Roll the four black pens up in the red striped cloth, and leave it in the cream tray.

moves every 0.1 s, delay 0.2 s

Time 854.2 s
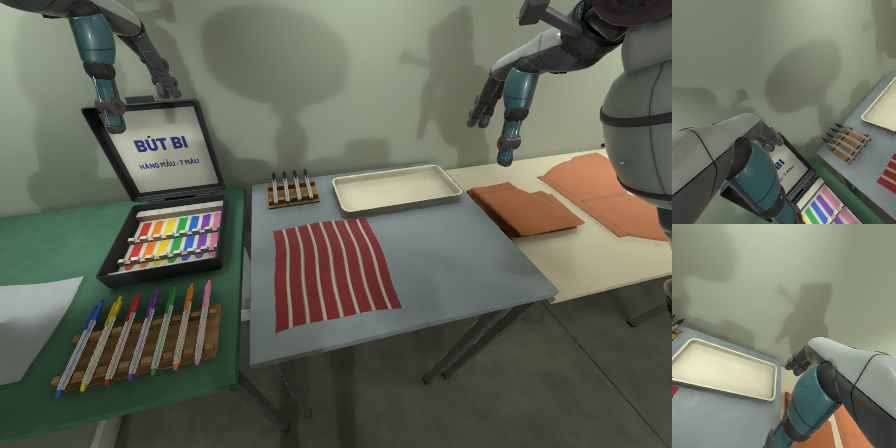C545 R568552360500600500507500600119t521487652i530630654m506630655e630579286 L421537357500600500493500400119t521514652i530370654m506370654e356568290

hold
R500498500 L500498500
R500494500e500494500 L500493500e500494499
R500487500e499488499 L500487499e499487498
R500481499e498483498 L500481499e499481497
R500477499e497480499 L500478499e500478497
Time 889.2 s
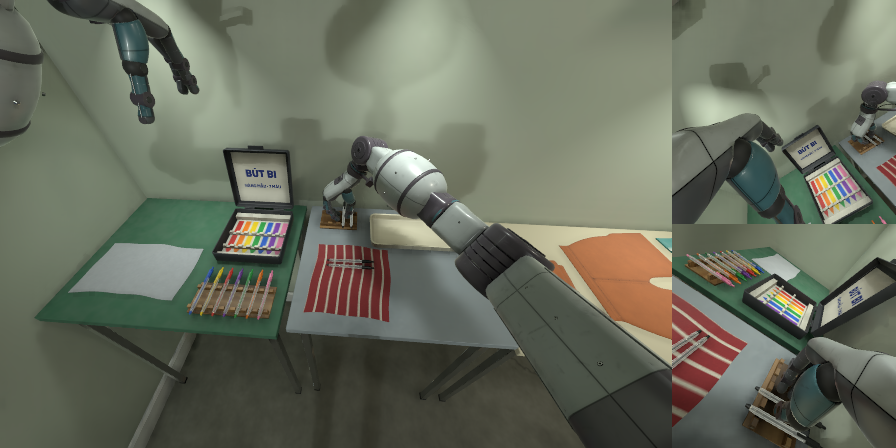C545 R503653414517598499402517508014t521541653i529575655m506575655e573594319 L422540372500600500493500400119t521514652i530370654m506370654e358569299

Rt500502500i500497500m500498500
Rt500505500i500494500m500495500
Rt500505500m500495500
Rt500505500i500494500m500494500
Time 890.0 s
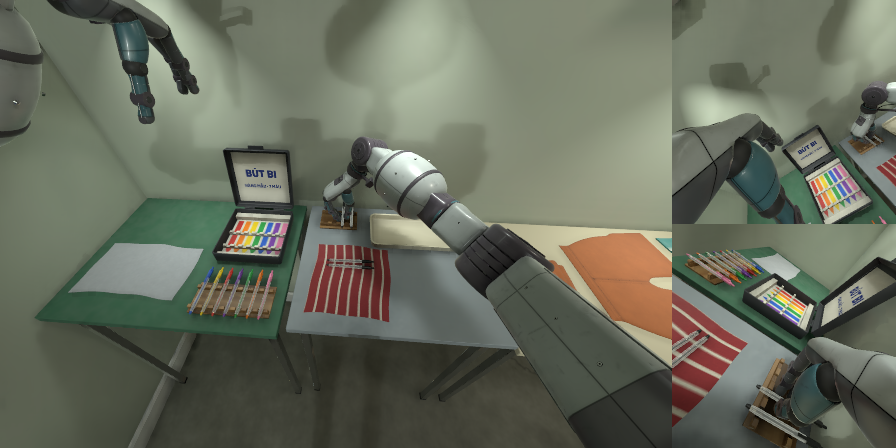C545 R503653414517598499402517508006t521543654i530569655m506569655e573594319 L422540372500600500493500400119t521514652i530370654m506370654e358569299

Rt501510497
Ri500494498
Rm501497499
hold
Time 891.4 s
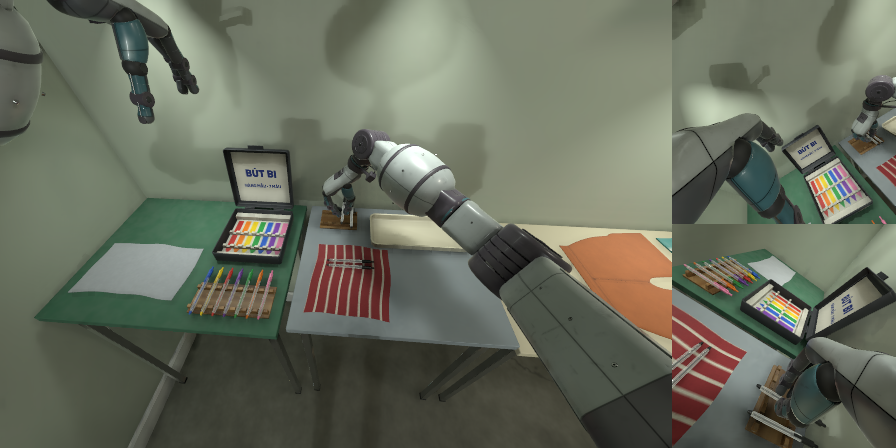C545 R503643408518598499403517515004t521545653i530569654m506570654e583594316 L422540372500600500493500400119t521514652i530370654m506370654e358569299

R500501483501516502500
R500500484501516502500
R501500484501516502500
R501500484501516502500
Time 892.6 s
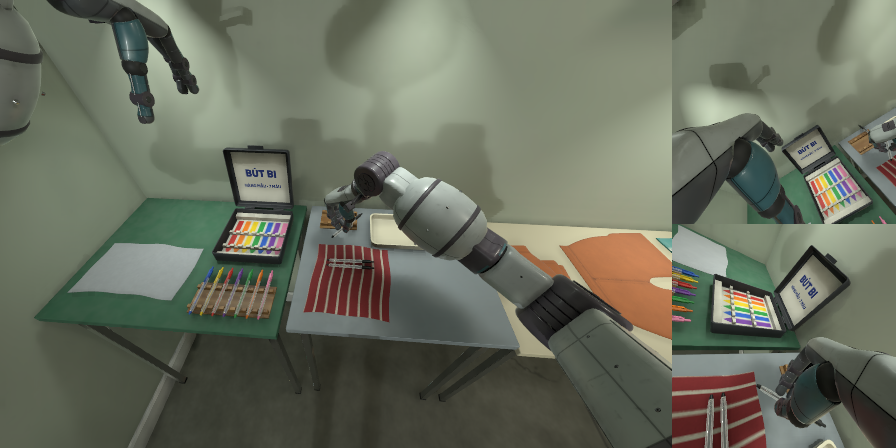C545 R503642388509600496434509574004t521545653i530569654m506570654e601609298 L422540372500600500493500400119t521514652i530370654m506370654e358569299

R500501485502517501500
R501501485501517501500
R501503484501516501500
R501504483501516501500e500511489
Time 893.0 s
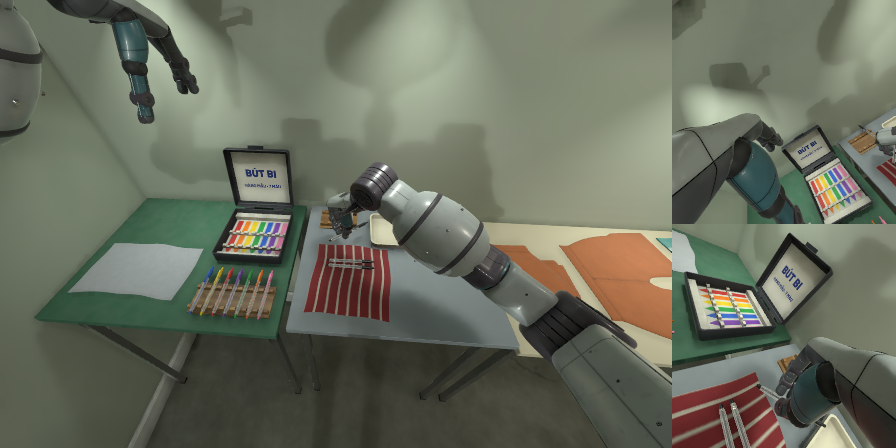C545 R503642382506600496453506588004t521545653i530569654m506570654e601614293 L422540372500600500493500400119t521514652i530370654m506370654e358569299

R501504482502516501500
R502504483502516500500
R501506484501516500500
R501507485501516501500
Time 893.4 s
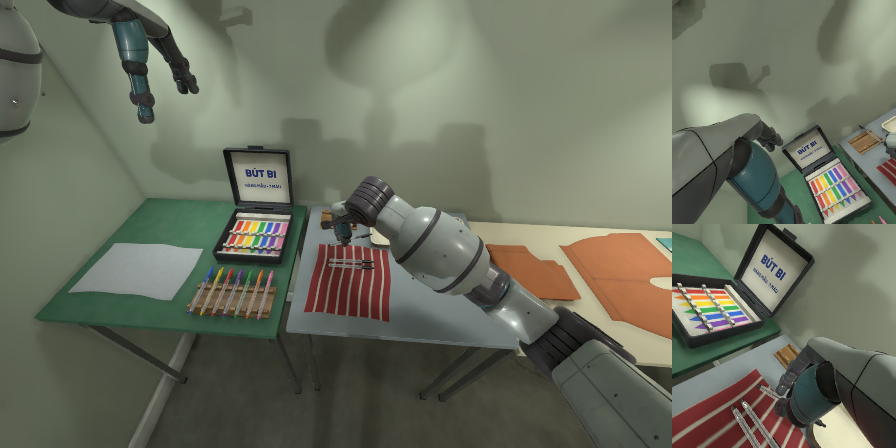C545 R504643375503600498475503597004t521545653i530569654m506570654e601620288 L422540372500600500493500400119t521514652i530370654m506370654e358569299

R500509487501516501500
R500511488501515500500
R500512491501513500500
R500514493501509500500
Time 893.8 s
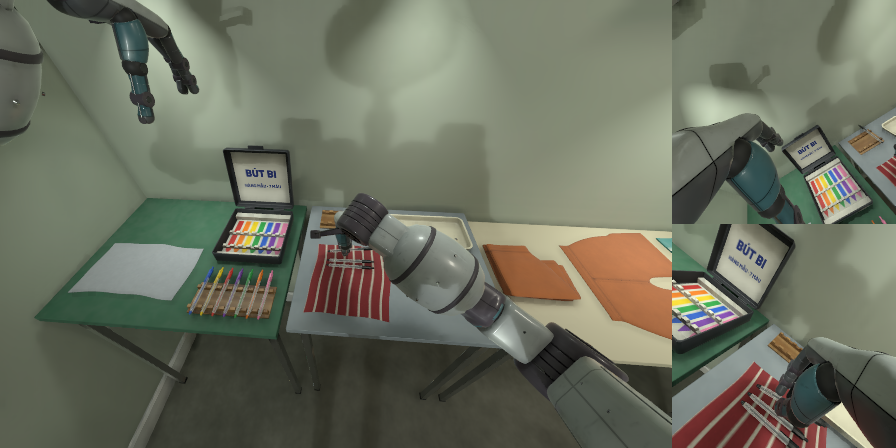C545 R504646370500600499498501600004t521545653i530569654m506570654e598626283 L422540372500600500493500400119t521514652i530370654m506370654e358569299

R500514496500505500500e498505495
R500513497
R500507499500500499500
hold
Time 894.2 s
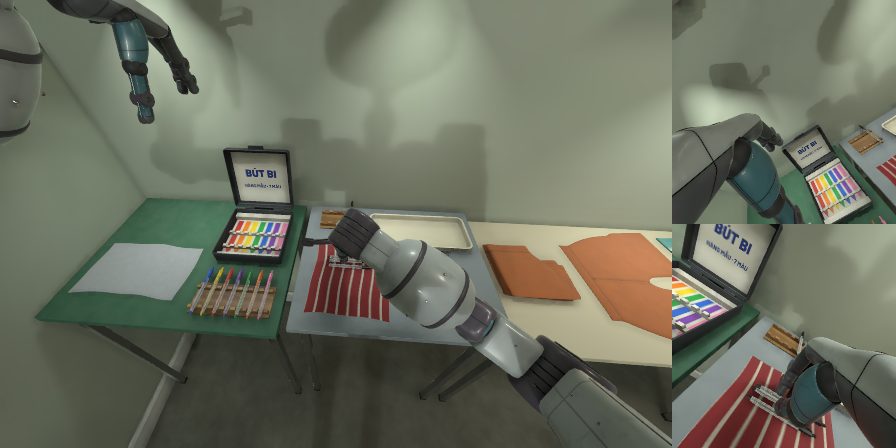C545 R504652367500600500510500600004t521545653i530569654m506570654e596629281 L422540372500600500493500400119t521514652i530370654m506370654e358569299

hold
R500500500
Rt501507498i500495499
R500502500500501500500t500502500i500498500m500499500
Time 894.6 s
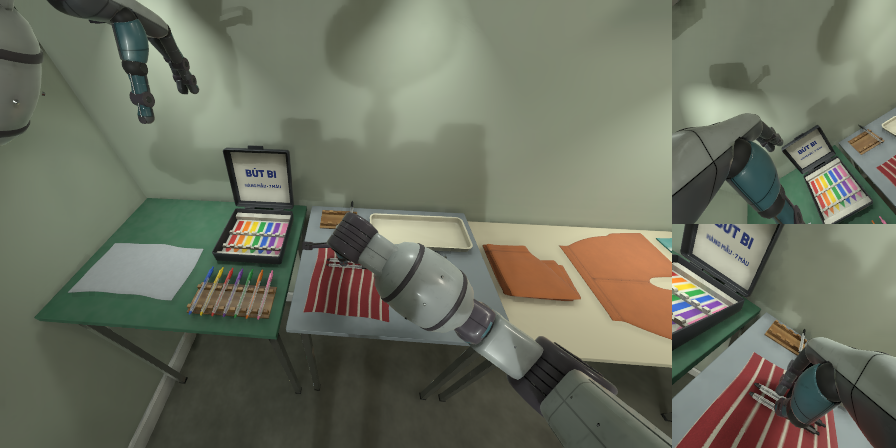C545 R504653367500600500509500600004t521545653i530569654m506570654e596629281 L422540372500600500493500400119t521514652i530370654m506370654e358569299

R499503500500502500500t500499500i500501500m500501500
hold
Rt500499500m500501500
R500500500t500499500i500501500m500502500
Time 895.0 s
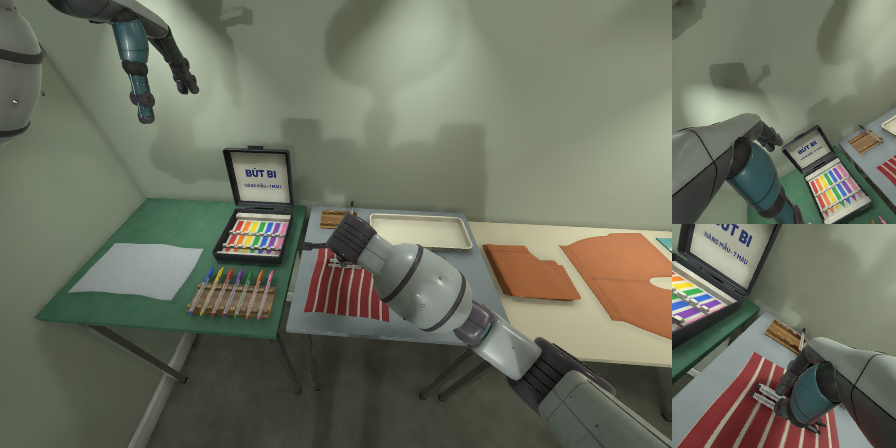C545 R504653367500600500511500599006t521544653i530570655m506571655e596629280 L422540372500600500493500400119t521514652i530370654m506370654e358569299

Rt500497500i500503500m500504500
Ri500505500m500504500
hold
hold
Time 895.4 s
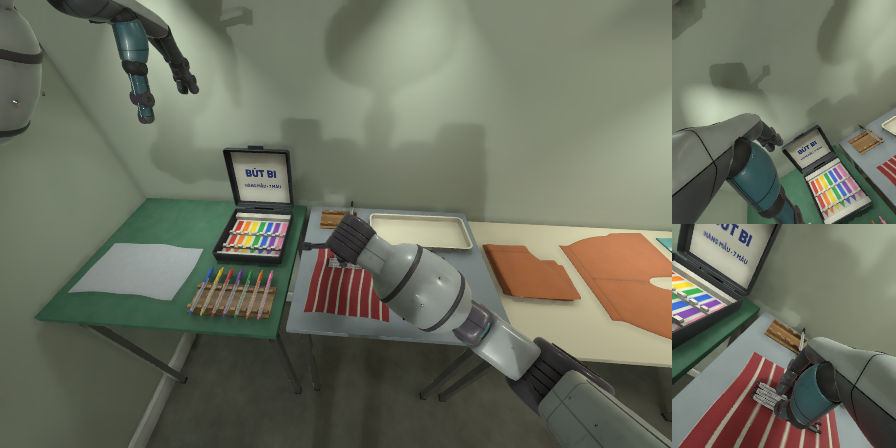C545 R504653367500600500511500599011t521542653i530573655m506574655e596629280 L422540372500600500493500400119t521514652i530370654m506370654e358569299

hold
R500494500
R500487501
R500483502500498500500
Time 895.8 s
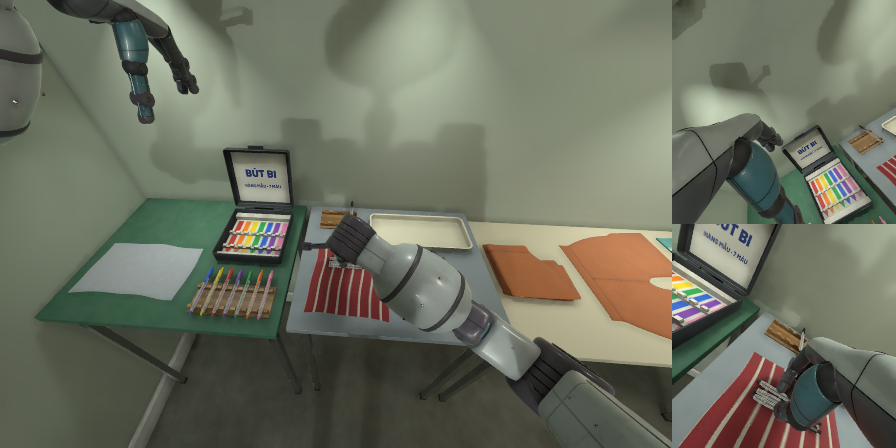C545 R504653367500600500511500599014t521541653i530575655m506575655e596629280 L422540372500600500493500400119t521514652i530370654m506370654e358569299

R500484503499495500500
R501487505498490500500
R501490506498486500500
R502493508498484499500e514485509
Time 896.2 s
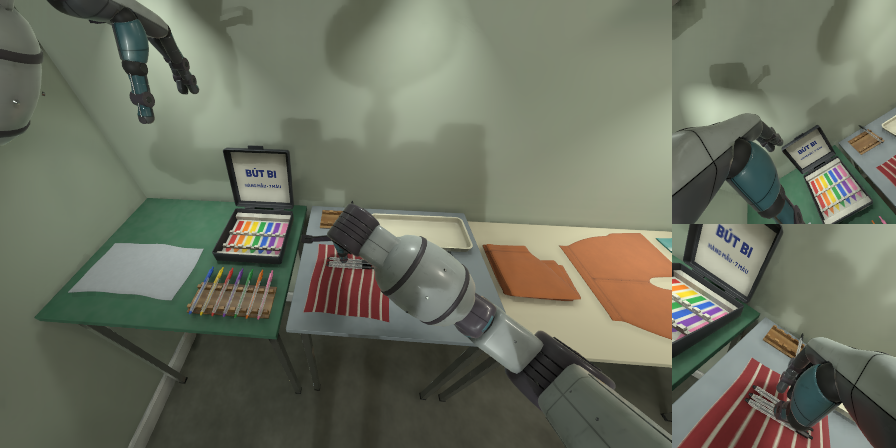C545 R504646368501600499504501600014t521541653i530575655m506575655e597626283 L422540372500600500493500400119t521514652i530370654m506370654e358569299

R502494510498484499500
R502495513497484500500t500499500
R502496513497484500500
R503496514498484500500
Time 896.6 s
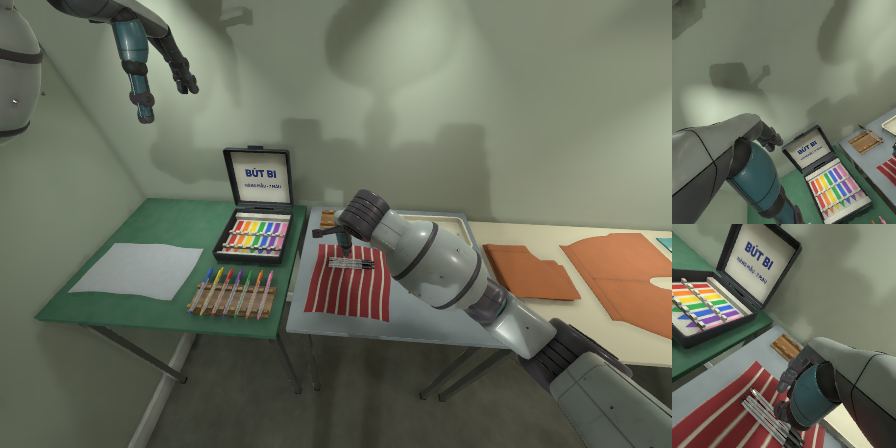C545 R505644372503600496481505598014t521541653i530575655m506575655e601620287 L422540372500600500493500400119t521514652i530370654m506370654e358569299

R503496514498484500500
R503497516497484500500
R503498516497484500500
R502499516498484500500
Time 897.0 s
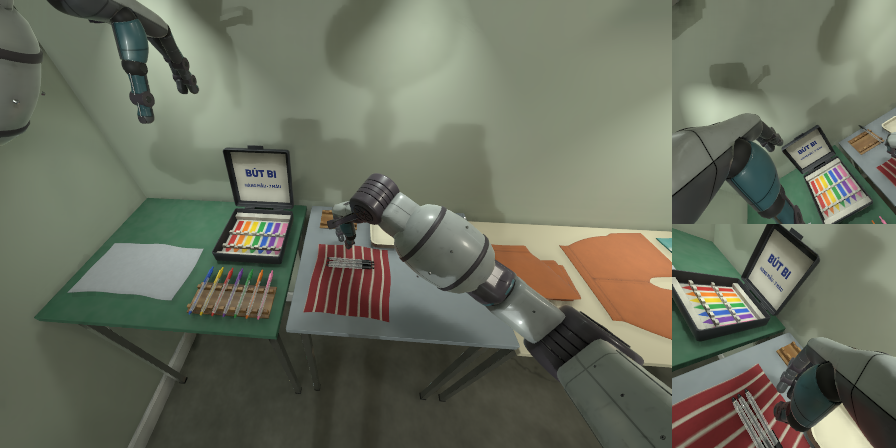C545 R506642377505600493459508591015t521540653i530575655m506575655e603615291 L422540372500600500493500400119t521514652i530370654m506370654e358569299

R502499515498484500500
R502500516498484500500
R502500516498484500500
R502500517499484500500e497486513
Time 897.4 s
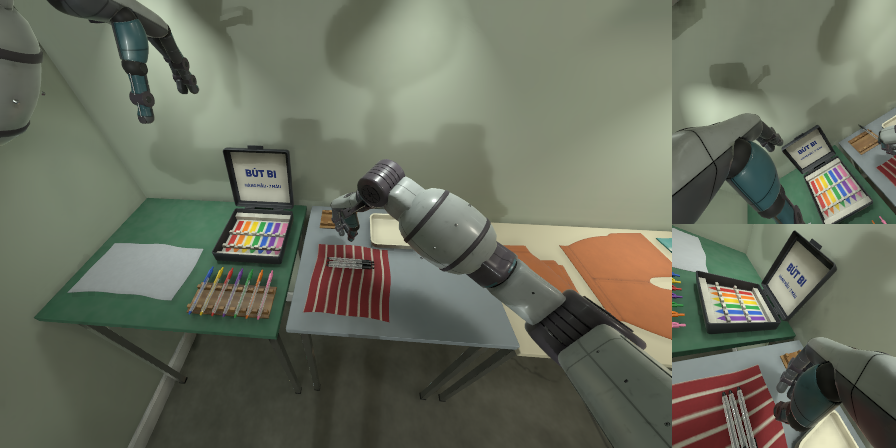C545 R507642384508599492439512578015t521540653i530575655m506575655e603610296 L422540372500600500493500400119t521514652i530370654m506370654e358569299

R503500518499484499500
R503500519499484499500
R502500519500484499500
R502499520500484500500
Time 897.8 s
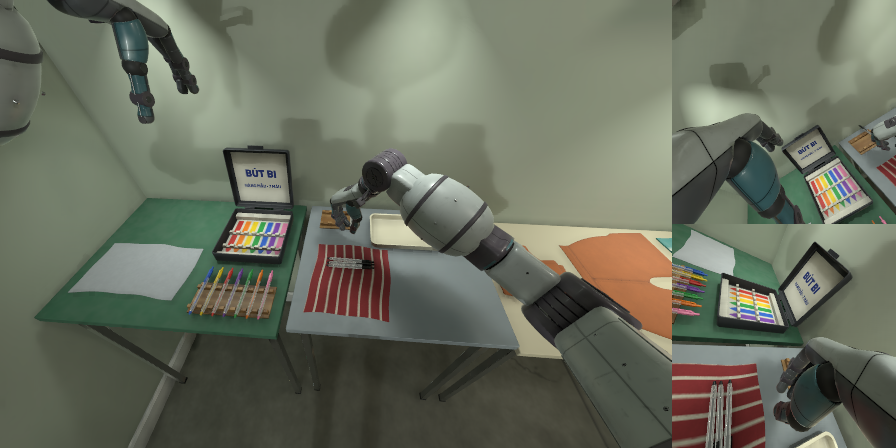C545 R508642391511599492422514562015t521540653i530575655m506575655e601604302 L422540372500600500493500400119t521514652i530370654m506370654e358569299

R503500520500484499500
R504500521500484499500
R503501520500484499500
R503500520499485499500
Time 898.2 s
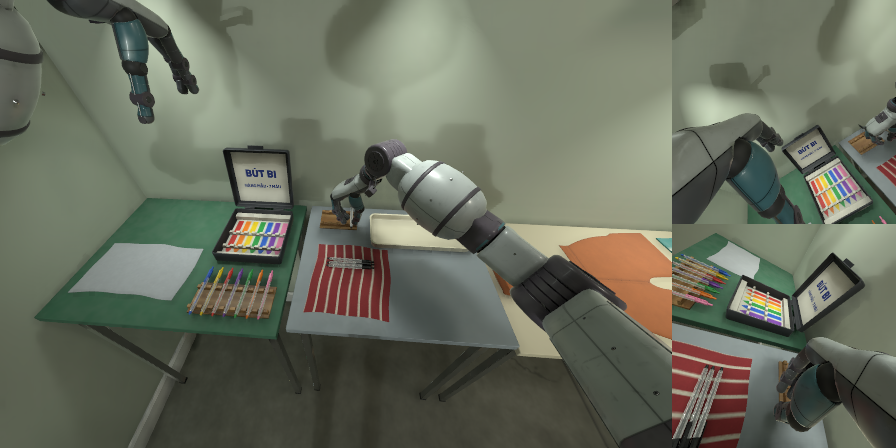C545 R509642400514599495410515542015t521540653i530575655m506575655e595600308 L422540372500600500493500400119t521514652i530370654m506370654e358569299

R502501518499484499500
R502500517500484499500
R502502516500485499500
R501508515500489499500
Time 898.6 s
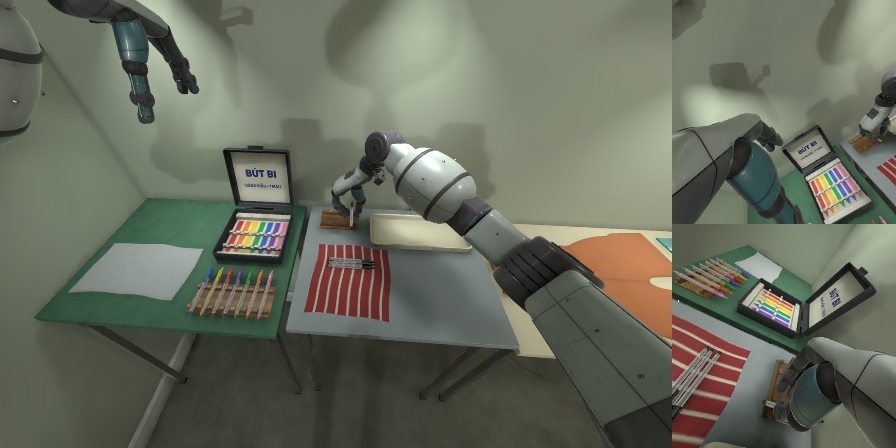C545 R510642407516599497403516520015t521540653i530575655m506575655e587594314 L422540372500600500493500400119t521514652i530370654m506370654e358569299

R500516512500493499500
R499518508500496499500
R500513505
R500507502
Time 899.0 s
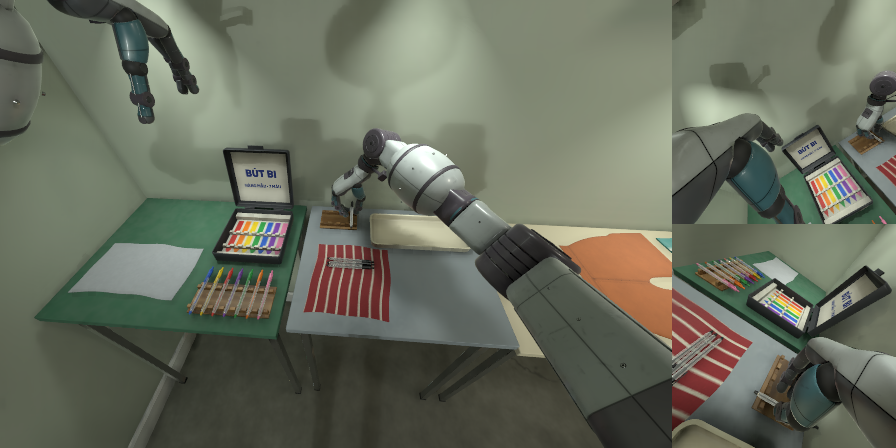C545 R511648413517599499402517508015t521540653i530575655m506575655e580592318 L422540372500600500493500400119t521514652i530370654m506370654e358569299

hold
hold
hold
hold
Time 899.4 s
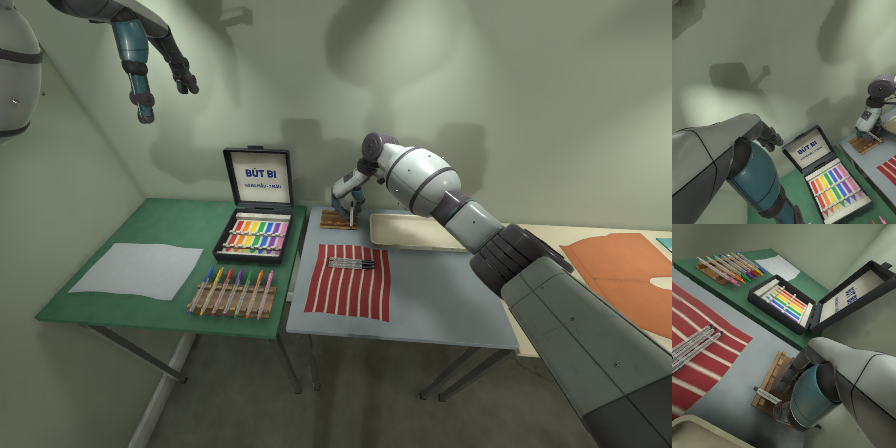C545 R511649413517598499402517508015t521540653i530575655m506575655e579593318 L422540372500600500493500400119t521514652i530370654m506370654e358569299

R501502501
R501504500
R501506500
R500506500
R500506500
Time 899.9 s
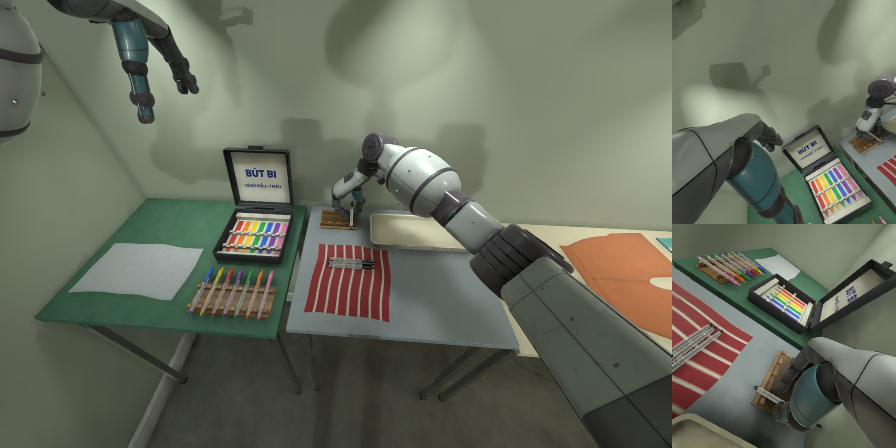C545 R511650413517598499402517508015t521540653i530575655m506575655e579593317 L422540372500600500493500400119t521514652i530370654m506370654e358569299

R500506500
hold
hold
hold
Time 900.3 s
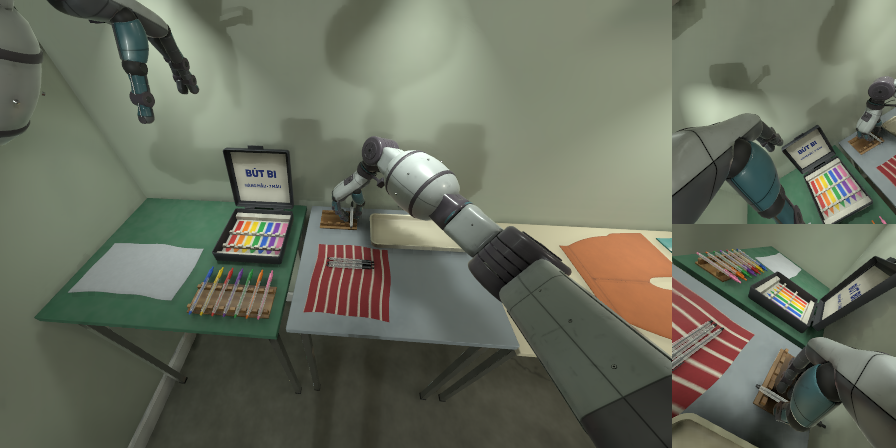C545 R511653413517598499402517508015t521540653i530575655m506575655e578594317 L422540372500600500493500400119t521514652i530370654m506370654e358569299

Rt500501500i500498500m500498500
Rt500505500i500495500m500495500
Ri500495500
Ri500494500m500495500
Ri500494500m500495500
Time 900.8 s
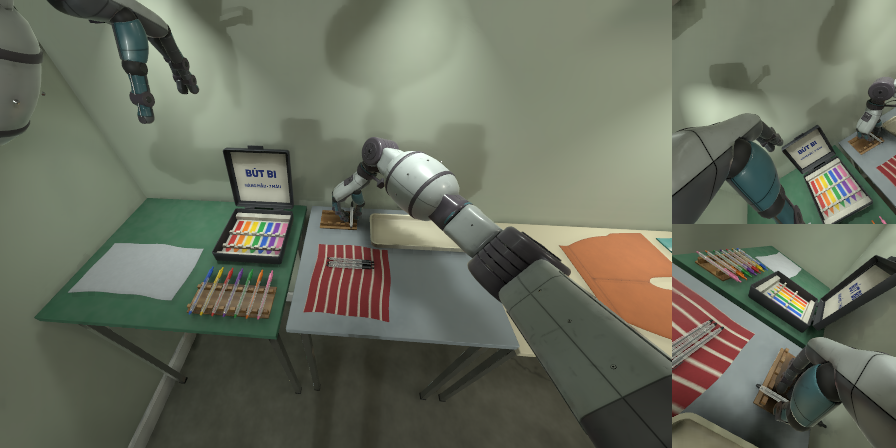C545 R511653413517598499402517508009t521542653i530572655m506572655e578594317 L422540372500600500493500400119t521514652i530370654m506370654e358569299

Ri500498499m500499499
Rt501506498i500498498
Rt501510497i499497498m500499498
Rt501510497i499496498
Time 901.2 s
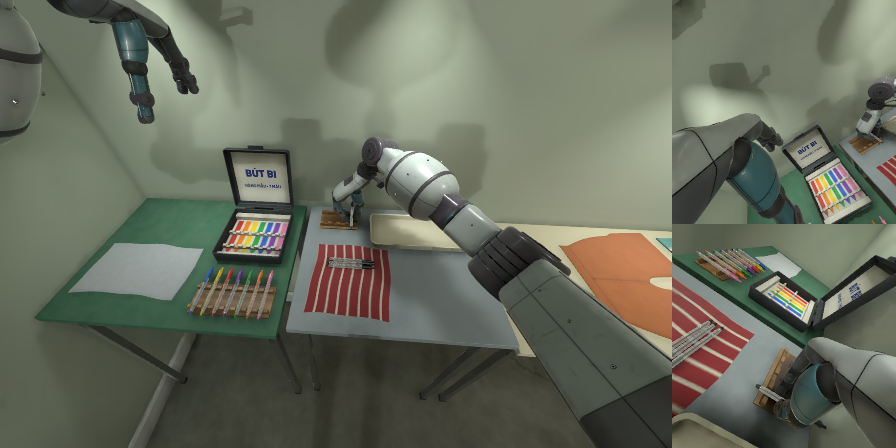C545 R511653413517598499402517508006t521543654i530569655m506570655e578594317 L422540372500600500493500400119t521514652i530370654m506370654e358569299

Ri499494498m500497498
Ri500494498m500497499
hold
hold
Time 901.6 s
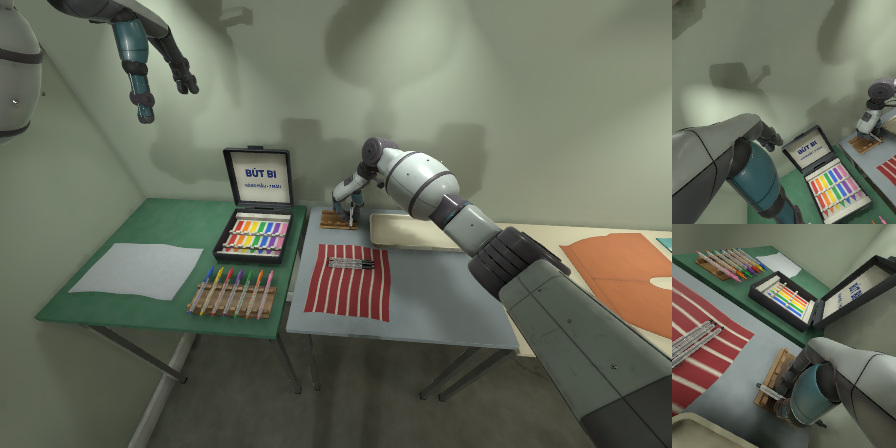C545 R511653413517598499402517508005t521545653i529570654m506570654e578594317 L422540372500600500493500400119t521514652i530370654m506370654e358569299

hold
R500495499
R500488498
R500481495500502500500e511494500
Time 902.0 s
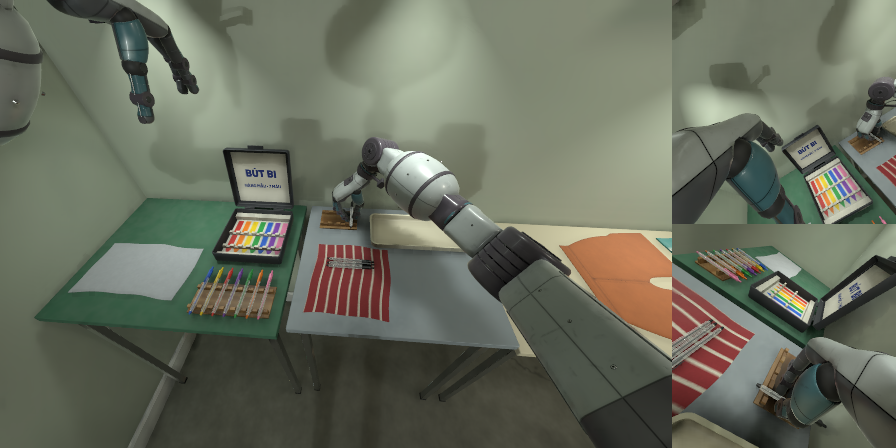C545 R511653413517598499402517508005t521545653i530570654m506570654e579594317 L422540372500600500493500400119t521514652i530370654m506370654e358569299

R499478491500504500500
R499478484501507500500
R499483478501509501500
R498491478501512501500
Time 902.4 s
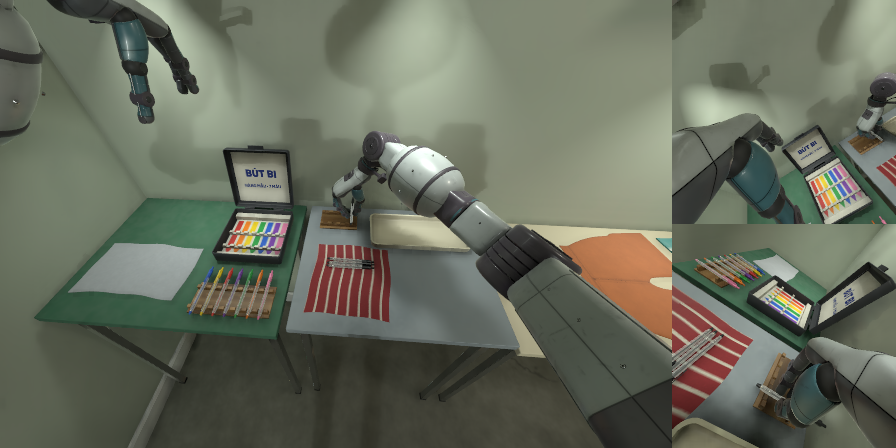C545 R511645411518598499402518512005t521545653i530570654m506570654e585593316 L422540372500600500493500400119t521514652i530370654m506370654e358569299

R498496481501515502500
R498500483501516502500
R498500483501516502500
R497500484501516502500
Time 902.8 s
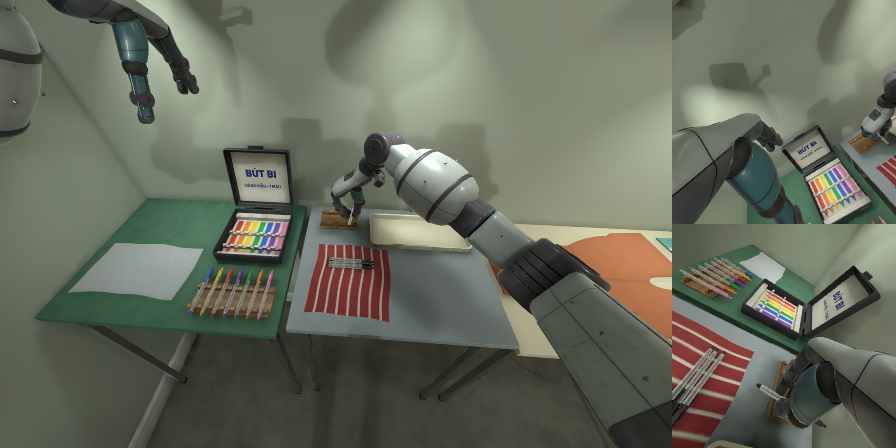C545 R510641402516599498406516530005t521545653i530570654m506570654e594598309 L422540372500600500493500400119t521514652i530370654m506370654e358569299

R498500485502517501500
R498501485502516501500
R498501485501516502500e512508487
R498500486501516502500
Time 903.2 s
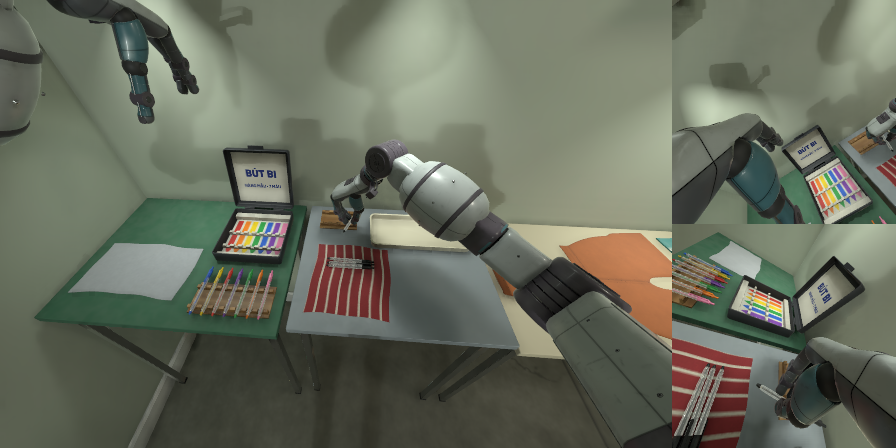C545 R509641395513599497416513552005t521545653i530570654m506570654e600603303 L422540372500600500493500400119t521514652i530370654m506370654e358569299

R498500486502516501500
R498502485501516501500
R498501485501516502500
R497500485502516502500
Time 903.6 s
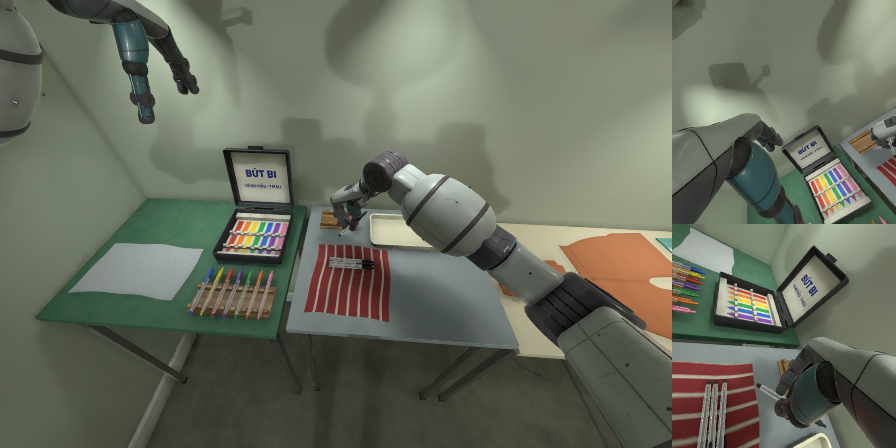C545 R508642389510599496430510570005t521545653i530570654m506570654e604607298 L422541372500600500493500400119t521514652i530370654m506370654e358569299

R497500486502516501500
R497501485501517501500
R497502485501517501500
R497503483501516501500
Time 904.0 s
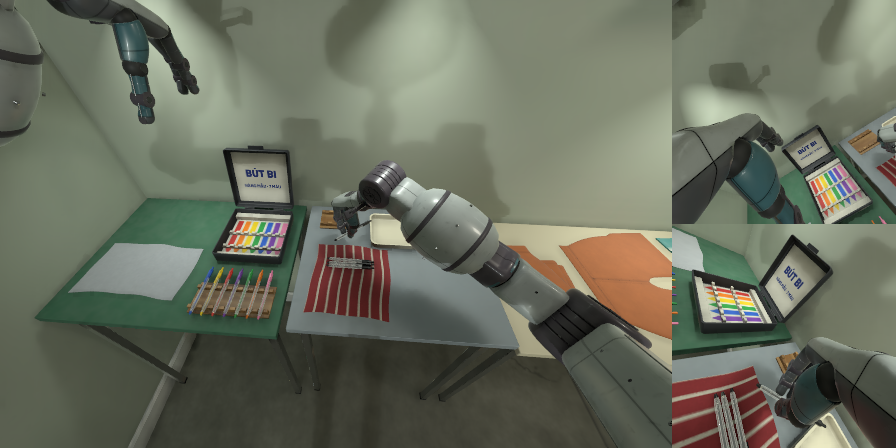C545 R507642384507600496448507585005t521545653i530570654m506570654e604612293 L422541372500600500493500400119t521514652i530370654m506370654e358569299

R497502483502516500500
R496504483502516500500
R496505483502516501500e494512492
R497506483501516501500
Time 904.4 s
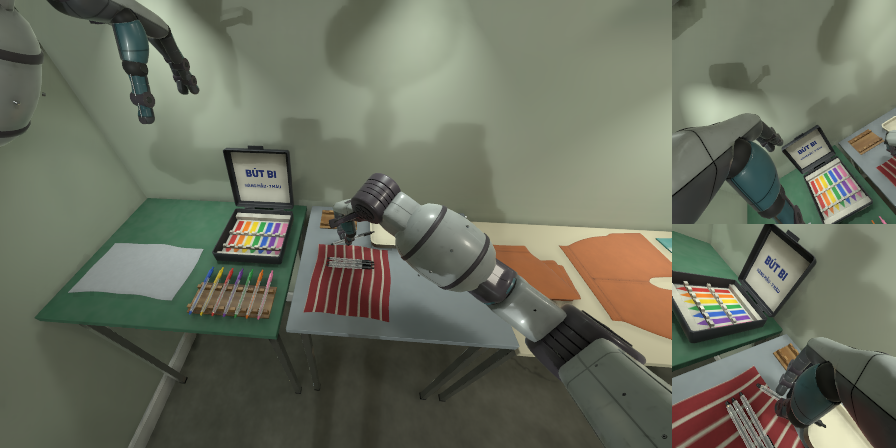C545 R506642377504600497470504595005t521545653i530570654m506570654e603618289 L422541372500600500493500400119t521514652i530370654m506370654e358569299

R498507484501516501500
R497509486501516501500
R498510488501516500500
R498512491501513500500
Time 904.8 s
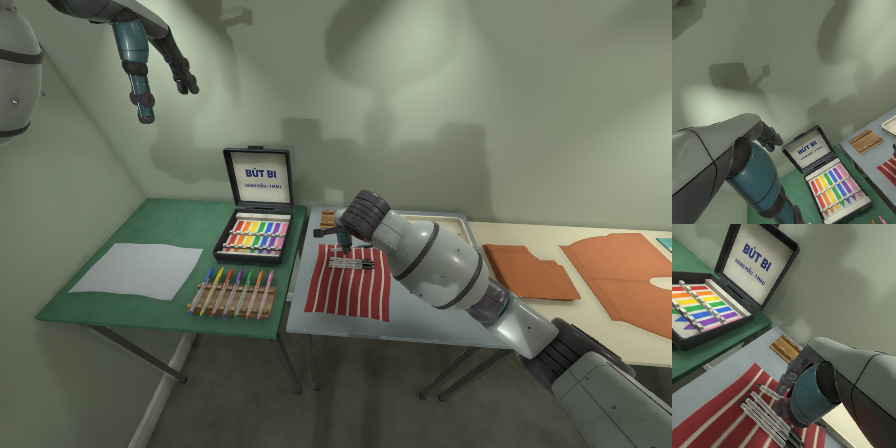C545 R504645370501600499493501600004t521545653i530569654m506570654e600624284 L422540372500600500493500400119t521514652i530370654m506370654e358569299

R499513493501509500500
R499514495
R499512497500502499500
R500508499
